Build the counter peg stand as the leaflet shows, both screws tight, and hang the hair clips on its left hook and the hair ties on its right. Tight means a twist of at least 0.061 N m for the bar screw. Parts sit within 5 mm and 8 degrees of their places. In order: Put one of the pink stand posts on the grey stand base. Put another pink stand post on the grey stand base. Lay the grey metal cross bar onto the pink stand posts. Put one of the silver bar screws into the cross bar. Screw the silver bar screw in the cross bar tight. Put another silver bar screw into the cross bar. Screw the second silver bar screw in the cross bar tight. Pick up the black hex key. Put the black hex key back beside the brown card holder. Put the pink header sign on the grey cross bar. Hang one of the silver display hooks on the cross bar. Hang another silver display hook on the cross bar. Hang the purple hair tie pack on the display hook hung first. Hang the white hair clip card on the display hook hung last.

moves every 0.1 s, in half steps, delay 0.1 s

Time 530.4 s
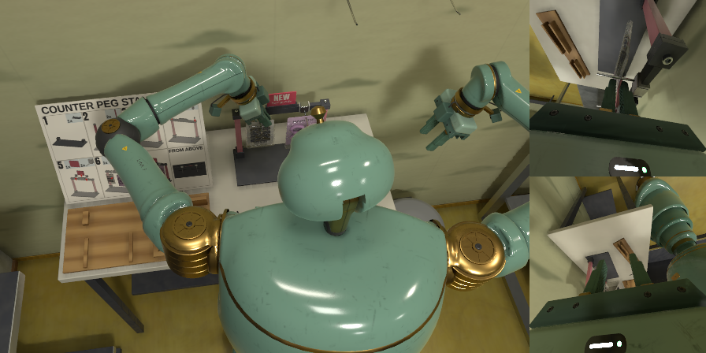C560 R599749419463593495512500401040e657699360 L501760443541591506488499599008e421712396

L499496497
L499490497
L496484499
L494480498
L493478496
L492474491
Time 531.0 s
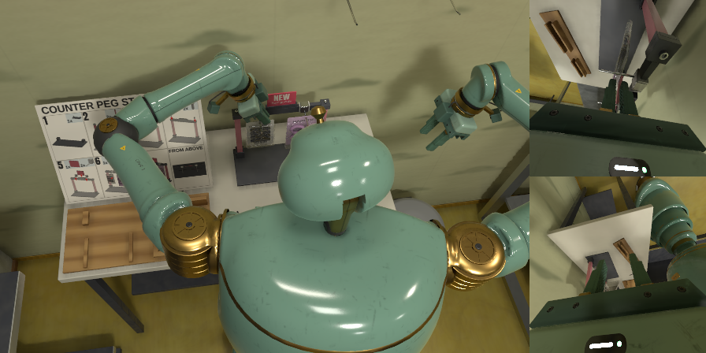C560 R599749419463593495512500401040e657699360 L500756443541591506488499599008e421711396

L493478487
L495482484500500500532
L493480477
L488476471
L483474461
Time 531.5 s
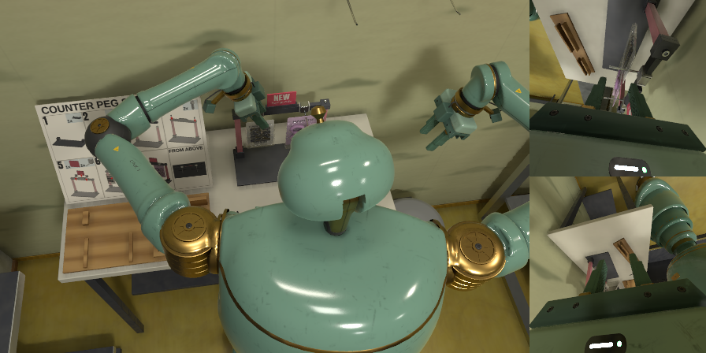C560 R599749419463593495512500401040e657699360 L498750438541591506488499599040e418708394

L478472455
L475472454
L473476454
L471478453
L469478452
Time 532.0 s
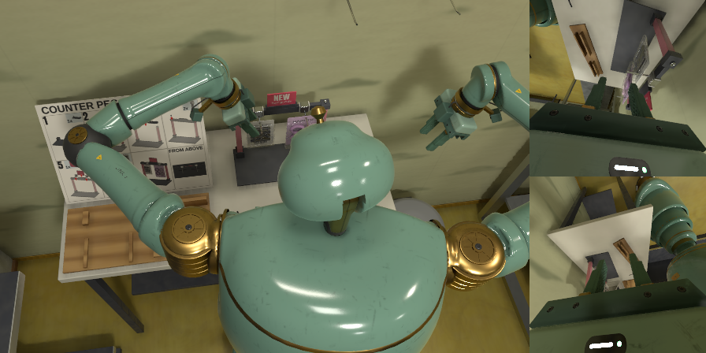C560 R599749419463593495512500401040e657699360 L492744427541591506488499599040e409704387

L468480454
L466482454
L464484455
L463486457
L464490461
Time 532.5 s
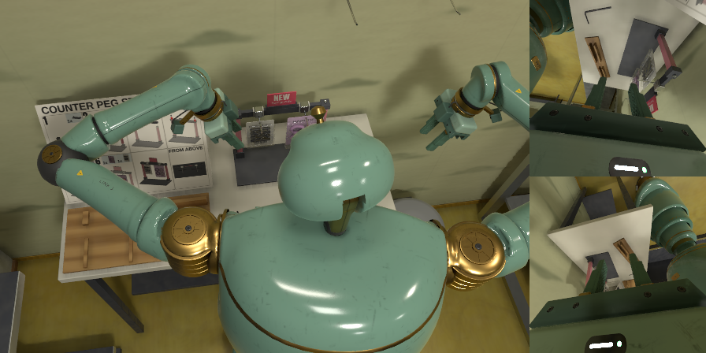C560 R599749419463593495512500401040e657699360 L482739414542591506488499599040e400702375

L468494467
L476496476
L484496484
L492498491
hold
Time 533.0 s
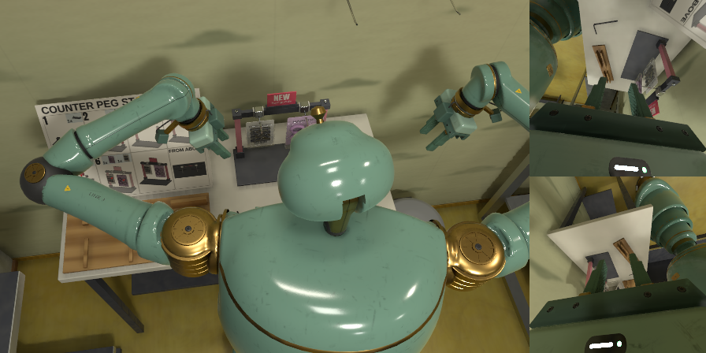C560 R599749419463593495512500401040e657699360 L476737408542591506488499599040e395701365

hold
hold
hold
hold
hold
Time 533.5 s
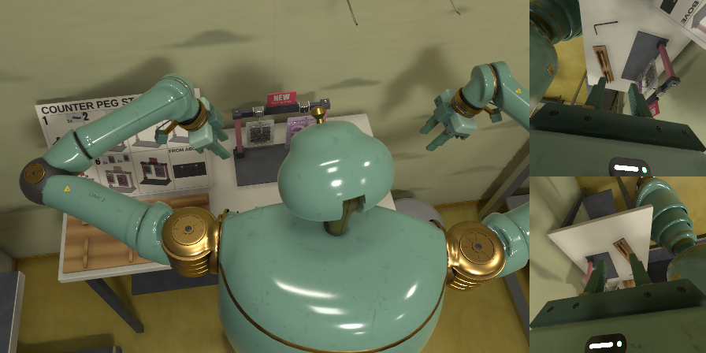C560 R599749419463593495512500401040e657699360 L476737408541591506488499599040e395701365

hold
hold
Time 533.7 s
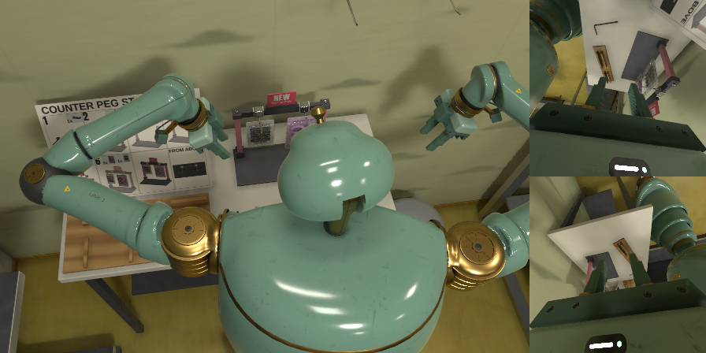C560 R599749419463593495512500401040e657699360 L476737408541591506488499599040e395701365

hold
hold
hold
hold
hold
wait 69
done
